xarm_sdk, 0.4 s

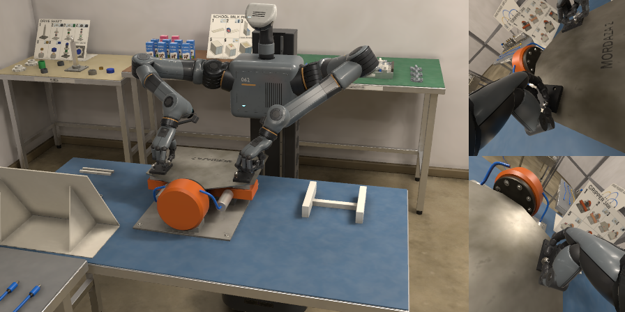R 532 -261 122, -1 -1 -100, 99 -17 -1, 8, tips 17 29 107, 25 64 109, 6 43 74, -13 40 66. L 526 55 122, 0 1 -100, -73 69 0, 9, tips 17 -28 107, 26 -64 109, 6 -44 74, -13 -40 66. Base. Camera 2228 515 990, -87 -27 -41, -28 96 -3
right.set_servo_cartesian([532.0, -261.0, 122.4, -179.3, 0.7, 80.5])
right.set_gripper_position(74)
right.move_thumb(17.4, 28.6, 107.5)
right.move_index(25.5, 63.6, 109.4)
right.move_middle(5.6, 43.3, 74.4)
right.move_ring(-13.1, 40.4, 66.2)
left.set_servo_cartesian([526.4, 55.4, 121.7, 179.7, 0.2, -133.3])
left.set_gripper_position(80)
left.move_thumb(16.8, -28.4, 107.3)
left.move_index(25.5, -64.1, 108.9)
left.move_middle(5.6, -43.8, 74.4)
left.move_ring(-13.1, -40.1, 66.4)
base.move(0.0, 0.0, 0.0)

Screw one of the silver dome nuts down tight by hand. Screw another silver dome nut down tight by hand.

right.set_servo_cartesian([534.1, -258.8, 121.6, -178.8, 0.2, 110.5])
right.set_gripper_position(71)
right.move_thumb(17.4, 28.9, 107.4)
right.move_index(25.7, 63.7, 109.3)
right.move_middle(5.6, 43.3, 74.8)
right.move_ring(-13.3, 40.4, 66.0)
left.set_servo_cartesian([526.9, 57.4, 122.3, 180.4, -0.1, -91.2])
left.set_gripper_position(81)
left.move_thumb(16.9, -28.5, 107.3)
left.move_index(25.9, -64.7, 109.0)
left.move_middle(5.6, -43.8, 74.1)
left.move_ring(-13.2, -40.1, 66.5)
